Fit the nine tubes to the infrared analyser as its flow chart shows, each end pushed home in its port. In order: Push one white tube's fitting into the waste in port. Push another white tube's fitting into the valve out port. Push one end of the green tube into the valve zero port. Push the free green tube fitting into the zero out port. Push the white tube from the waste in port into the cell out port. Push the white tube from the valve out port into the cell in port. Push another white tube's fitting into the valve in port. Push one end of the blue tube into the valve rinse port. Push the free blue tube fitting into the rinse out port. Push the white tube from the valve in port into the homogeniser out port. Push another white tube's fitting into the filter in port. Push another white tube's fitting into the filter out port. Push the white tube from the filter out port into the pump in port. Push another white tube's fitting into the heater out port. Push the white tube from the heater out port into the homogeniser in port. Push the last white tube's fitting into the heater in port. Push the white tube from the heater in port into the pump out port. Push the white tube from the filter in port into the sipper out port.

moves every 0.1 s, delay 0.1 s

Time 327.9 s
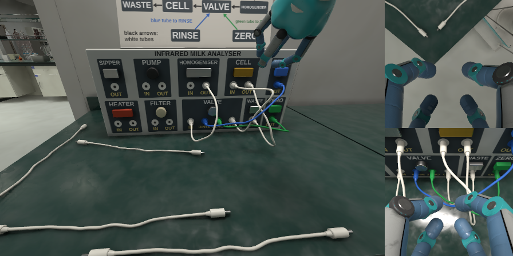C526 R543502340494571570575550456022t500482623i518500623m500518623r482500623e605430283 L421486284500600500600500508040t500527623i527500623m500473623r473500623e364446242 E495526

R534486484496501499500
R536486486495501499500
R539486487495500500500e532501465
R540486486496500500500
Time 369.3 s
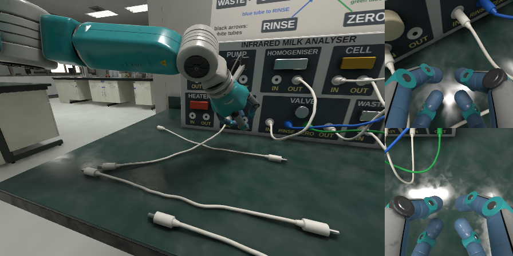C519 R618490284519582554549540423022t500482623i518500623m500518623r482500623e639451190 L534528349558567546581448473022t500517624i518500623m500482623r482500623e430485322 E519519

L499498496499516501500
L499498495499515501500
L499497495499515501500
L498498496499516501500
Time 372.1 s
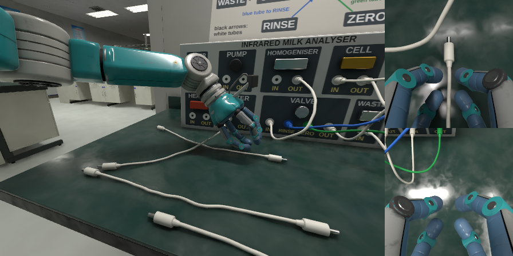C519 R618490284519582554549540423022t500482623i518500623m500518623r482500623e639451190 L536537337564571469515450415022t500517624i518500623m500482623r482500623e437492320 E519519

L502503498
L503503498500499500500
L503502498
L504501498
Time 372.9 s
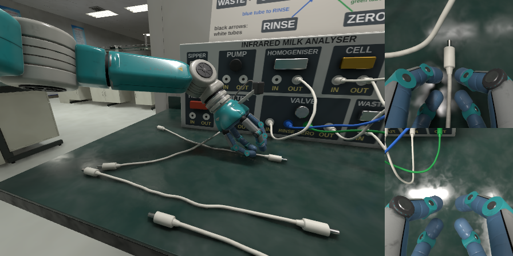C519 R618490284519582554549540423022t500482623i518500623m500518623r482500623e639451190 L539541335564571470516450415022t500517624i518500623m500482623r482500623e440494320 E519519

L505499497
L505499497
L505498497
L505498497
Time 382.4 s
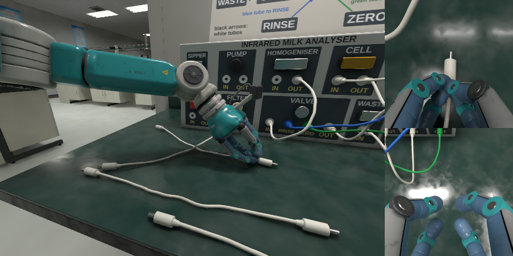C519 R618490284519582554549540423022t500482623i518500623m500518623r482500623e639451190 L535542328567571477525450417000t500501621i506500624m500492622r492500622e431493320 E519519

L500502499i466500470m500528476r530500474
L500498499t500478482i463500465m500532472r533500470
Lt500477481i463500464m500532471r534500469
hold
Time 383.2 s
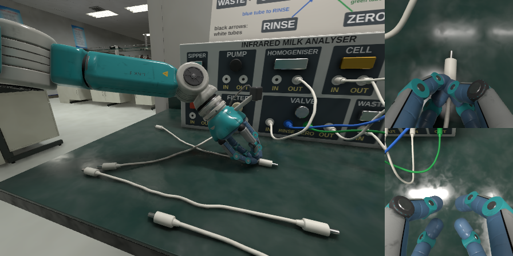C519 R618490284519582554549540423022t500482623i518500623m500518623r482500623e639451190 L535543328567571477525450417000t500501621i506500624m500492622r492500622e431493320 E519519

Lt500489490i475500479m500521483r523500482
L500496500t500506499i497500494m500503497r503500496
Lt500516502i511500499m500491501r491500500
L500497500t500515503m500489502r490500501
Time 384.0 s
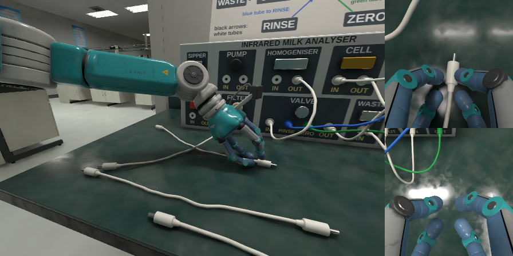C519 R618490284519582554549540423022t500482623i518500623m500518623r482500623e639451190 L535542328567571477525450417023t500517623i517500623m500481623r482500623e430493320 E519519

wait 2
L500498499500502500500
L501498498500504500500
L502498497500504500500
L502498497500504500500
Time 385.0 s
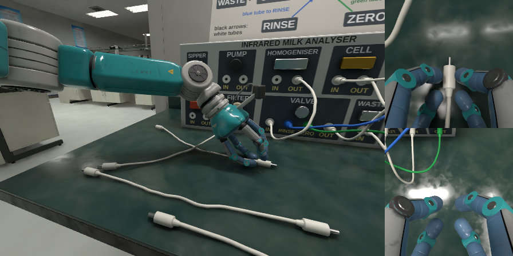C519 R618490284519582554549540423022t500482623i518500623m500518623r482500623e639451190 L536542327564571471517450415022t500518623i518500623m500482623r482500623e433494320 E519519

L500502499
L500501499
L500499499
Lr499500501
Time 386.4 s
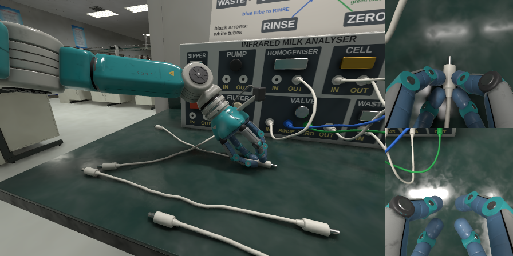C519 R618490284519582554549540423022t500482623i518500623m500518623r482500623e639451190 L536543327564571470516450415013t500513623i513500623m500486624r486500623e434495320 E519519

Lt500495500i495500500m500501499r500500499
Lt500495500i494500500
L500499499t500494500i494500500
Lt500500499i493500500
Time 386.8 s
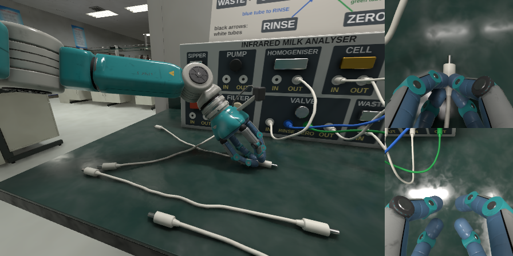C519 R618490284519582554549540423022t500482623i518500623m500518623r482500623e639451190 L536543327564571470516450415007t500507624i508500624m500487624r487500623e434495320 E519519

L499501499t500497498i492500500m500502499r501500499
Lt500491495i488500493m500511495r510500496
hold
hold
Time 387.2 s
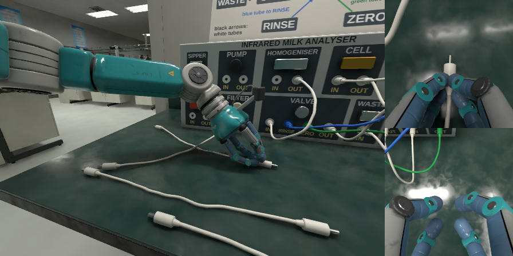C519 R618490284519582554549540423022t500482623i518500623m500518623r482500623e639451190 L536542327564570470516450415004t500507624i506500626m500489623r488500623e434495320 E519519

L500501499
hold
hold
hold
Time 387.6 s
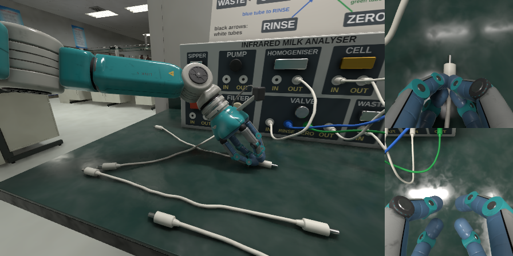C519 R618490284519582554549540423022t500482623i518500623m500518623r482500623e639451190 L536543327564571470516450415002t500506624i507500625m500490622r489500623e434495320 E519519

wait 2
L499495499
L499490499
L500483500500498500500t500492496i488500493r508500496
L499478501500495500500t500491495i487500492m500510495r510500495
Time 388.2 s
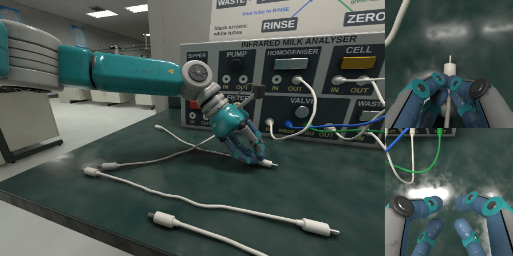C519 R618490284519582554549540423022t500482623i518500623m500518623r482500623e639451190 L536541327564571470516450415002t500505624i507500625m500490623r489500623e433494320 E519519

L498477502500493500500t500490495i485500491m500511494r511500494
L497481503500492500500t500489494i484500490m500513493r512500493
L498486503500494500500t500488493i483500489m500514492r513500492
L499489502500496500500i482500488m500515491r515500491
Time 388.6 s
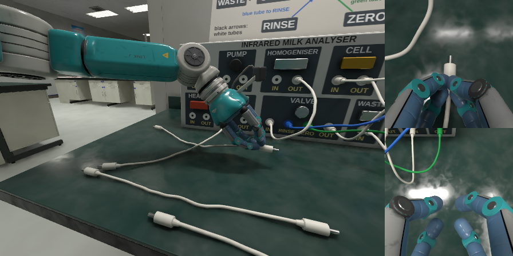C519 R618490284519582554549540423022t500482623i518500623m500518623r482500623e639451190 L535533328567571477524450417001t500505624i506500624m500490623r489500623e430488321 E519519

L499494502t500487492i480500487m500516490r516500490
L499497500500499500500t500486491i479500486m500518489r517500489
Lt500485491i478500485m500519488r518500489
Lt500485490i477500484m500520487r519500488
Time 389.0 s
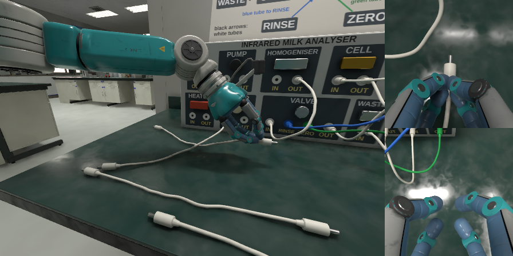C519 R618490284519582554549540423022t500482623i518500623m500518623r482500623e639451190 L535530329567571479528450418001t500504623i506500624m500490623r490500623e429487321 E519519

Lt500484489i476500482m500521486r520500486
Lt500483488i475500481m500522485r522500485
Lt500483488i474500480m500523484
L500498500500497500500t500482488i473500479m500524483r524500484
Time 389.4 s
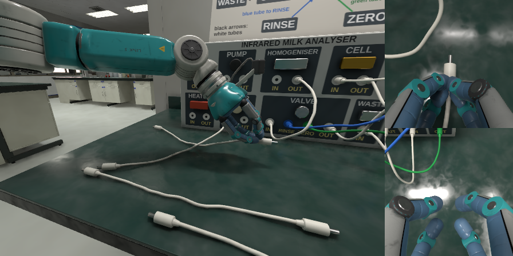C519 R618490284519582554549540423022t500482623i518500623m500518623r482500623e639451190 L535530329567571479528450418000t500504623i506500624m500490623r490500622e429486321 E519519

L499497501500493500500t500482487i472500478m500525482r525500482
L499496502500488500500t500481487i471500477m500526481
L499495503500485499500t500480486i470500475m500527480r526500480
L499496504501484499500t500480485i469500474m500528478r527500479
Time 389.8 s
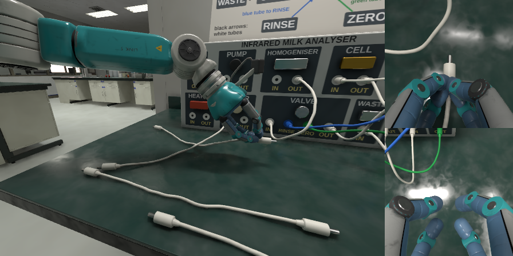C519 R618490284519582554549540423022t500482623i518500623m500518623r482500623e639451190 L535530330569571486536449422000t500503623i506500624m500490623r490500623e428484322 E519519

L499497504501484500500t500479484i468500473m500529477r528500478
L499496504500484500500i467500471m500530476r529500476
L500497504500484499500t500478483
L500497505500484499500
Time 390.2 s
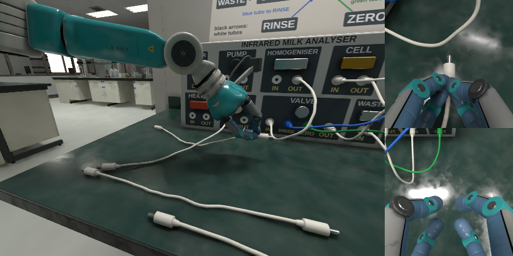C519 R618490284519582554549540423022t500482623i518500623m500518623r482500623e639451190 L535529332571570504554450432000t500503622i506500624m500490623r490500622e426479322 E519519

L500497505500484499500t500479484e502499500
L500497506500484499500
L500497506500484500500
L500498506500484500500
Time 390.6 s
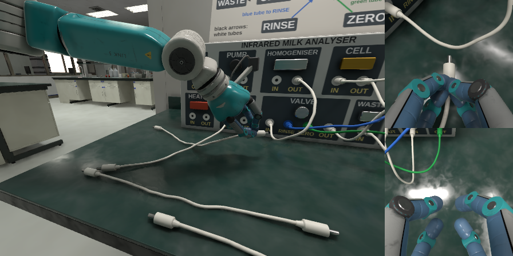C519 R618490284519582554549540423022t500482623i518500623m500518623r482500623e639451190 L535529336568569523569449449000t500503622i506500624m500491623r490500622e427481322 E519519

L501498507500484499500
L501499507500484499500
L501499507501484500500
L501499508501484500500
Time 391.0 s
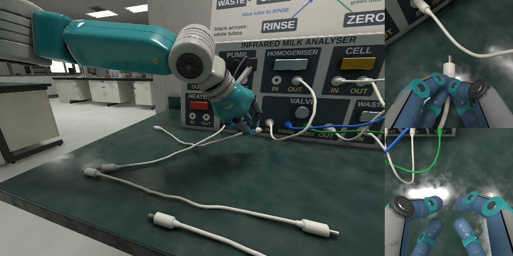C519 R618490284519582554549540423022t500482623i518500623m500518623r482500623e639451190 L535529339563569537578448464000t500503622i506500624m500491623r490500622e430484322 E519519

L501499508501484500500
L501500509500484500500
L501500509500484500500
L501500510501484499500
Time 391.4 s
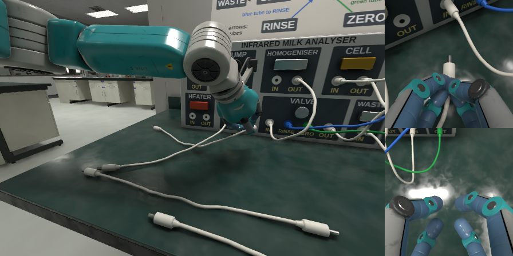C519 R618490284519582554549540423022t500482623i518500623m500518623r482500623e639451190 L535530343552569551584448484000t500503622i506500624m500491623r490500622e436487321 E519519

L501499511501484499500
L501500512500484500500e518500498
L502499513501484500500
L502499514501484500500
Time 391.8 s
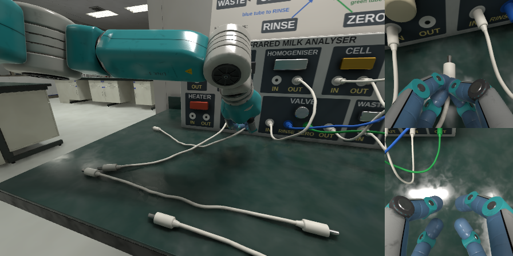C519 R618490284519582554549540423022t500482623i518500623m500518623r482500623e639451190 L536530349538568562585448505000t500503622i506500624m500491623r490500622e443489321 E519519

L502500515501485500500
L503501517501488500500
L504501516501492500500
L504500513
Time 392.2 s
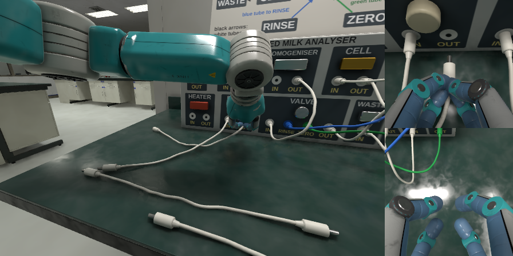C519 R618490284519582554549540423022t500482623i518500623m500518623r482500623e639451190 L536531356524567570582448523000t500503622i506500624m500491623r490500622e451490319 E519519

L503499510
L501499505
L500498501
hold
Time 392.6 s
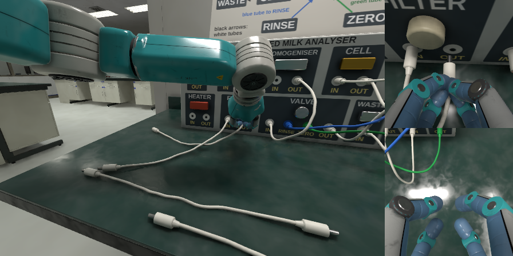C519 R618490284519582554549540423022t500482623i518500623m500518623r482500623e639451190 L538532361521567571581448525000t500503622i506500624m500491623r490500622e454490318 E519519

hold
hold
hold
hold
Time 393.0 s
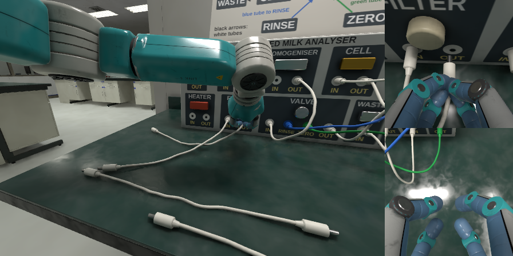C519 R618490284519582554549540423022t500482623i518500623m500518623r482500623e639451190 L538532361522567571581447525000t500503622i506500624m500491623r490500622e454490318 E519519

hold
hold
hold
hold
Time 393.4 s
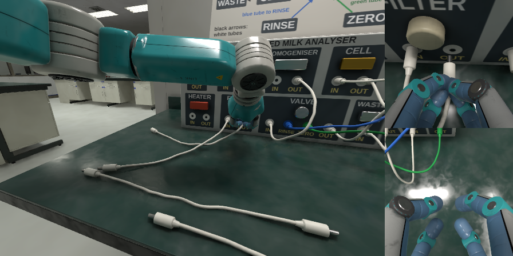C519 R618490284519582554549540423022t500482623i518500623m500518623r482500623e639451190 L538532361522567571581447525000t500503622i506500624m500491623r490500622e454490318 E519519

hold
hold
hold
hold
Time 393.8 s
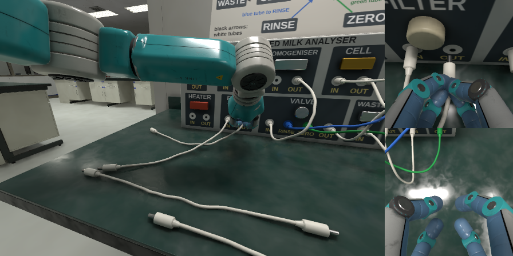C519 R618490284519582554549540423022t500482623i518500623m500518623r482500623e639451190 L538532361522567571581447525000t500503622i506500624m500491623r490500622e454490318 E519519

hold
hold
hold
hold
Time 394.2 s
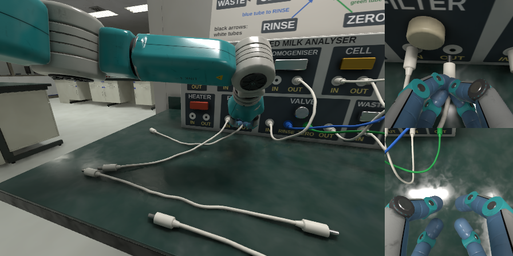C519 R618490284519582554549540423022t500482623i518500623m500518623r482500623e639451190 L538532361522567571581447525000t500503622i506500624m500491623r490500622e454490318 E519519

hold
hold
hold
hold
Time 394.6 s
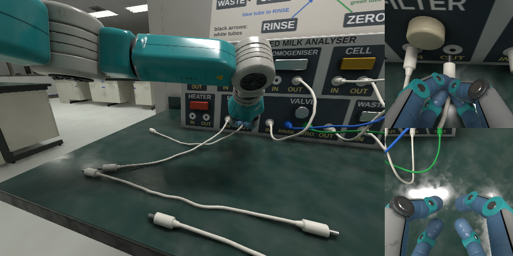C519 R618490284519582554549540423022t500482623i518500623m500518623r482500623e639451190 L538532361522567571581447525000t500503622i506500624m500491623r490500622e454490318 E519519

hold
hold
hold
L501498500
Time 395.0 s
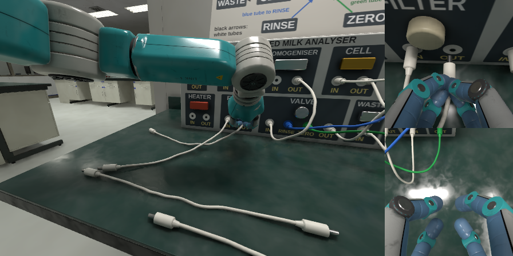C519 R618490284519582554549540423022t500482623i518500623m500518623r482500623e639451190 L538532361522567571581447525000t500503622i506500624m500491623r490500622e454490318 E519519

L502498501
L503498501
L503498501
L502498501
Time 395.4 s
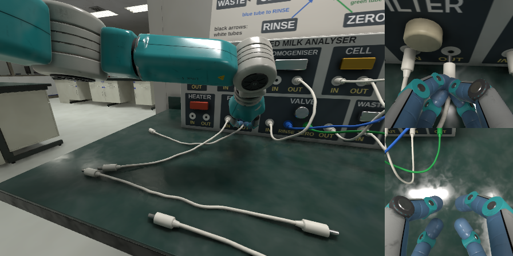C519 R618490284519582554549540423022t500482623i518500623m500518623r482500623e639451190 L539532361522567571581447525000t500503622i506500624m500491623r490500622e455490318 E519519

L501498501
L500498501
hold
L500498501
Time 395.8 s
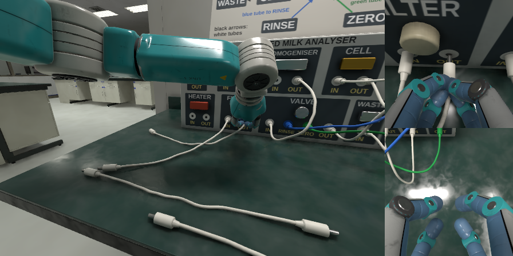C519 R618490284519582554549540423022t500482623i518500623m500518623r482500623e639451190 L539532362522567571581447525000t500503622i506500624m500491623r490500622e456490318 E519519

hold
L501498501t500478482i466500468m500531473r531500474
Lt500479484i467500471m500530476r529500477
L501498502t500476481i464500466m500533471r532500472
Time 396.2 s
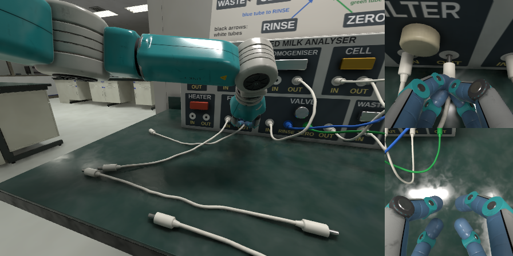C519 R618490284519582554549540423022t500482623i518500623m500518623r482500623e639451190 L539532363522567571582448525000t500503622i506500624m500491623r490500622e456490318 E519519

L501498503t500474478i462500461m500535466r535500467
L501498504t500472475i460500456m500538462r537500463
R500499500 L500499500500500500500
L499499500
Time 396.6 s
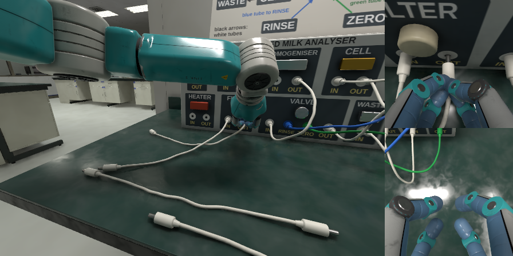C519 R618490284519582554549540423022t500482623i518500623m500518623r482500623e639451190 L540532363522567571582448525000t500502622i506500624m500491623r490500622e456490318 E519519

hold
hold
hold
hold
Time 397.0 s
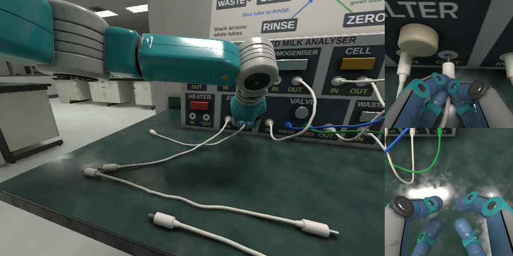C519 R618491284519582554549540423022t500482623i518500623m500518623r482500623e639451190 L540532363522567571582448525000t500502622i506500624m500491623r491500622e456490318 E519519

hold
hold
Lt500475478i462500461m500535466r535500467
Lt500474477i461500458m500537464r536500465
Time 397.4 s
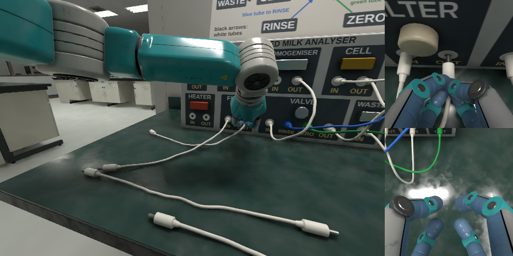C519 R618491284519582554549540423022t500482623i518500623m500518623r482500623e639451190 L540532362522567571582448525000t500502622i506500624m500491623r491500622e456490318 E519519

Li461500459
Li461500458
Li461500459
Li461500458
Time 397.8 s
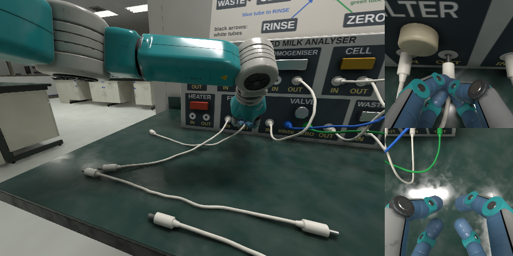C519 R618491284519582554549540423022t500482623i518500623m500518623r482500623e639451190 L540532363522567571582448525000t500502622i506500624m500491623r491500622e456490318 E519519

Lt500473475i460500455m500538461r537500462
hold
hold
Li460500456r537500463
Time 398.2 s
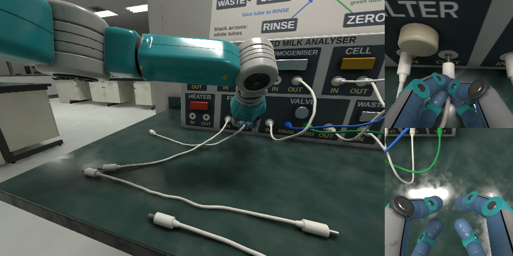C519 R618491284519582554549540423022t500482623i518500623m500518623r482500623e639451190 L540532363522567571582448525000t500502622i506500624m500491623r491500622e456490318 E519519

hold
hold
hold
hold
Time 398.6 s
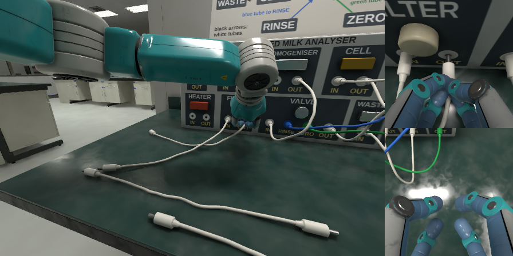C519 R618491284519582554549540423022t500482623i518500623m500518623r482500623e639451190 L540532363522567571582448525000t500502622i506500624m500491623r491500622e456490318 E519519

hold
L499497500
L499497499500499499500
Lt500475479i462500462m500535467r534500468
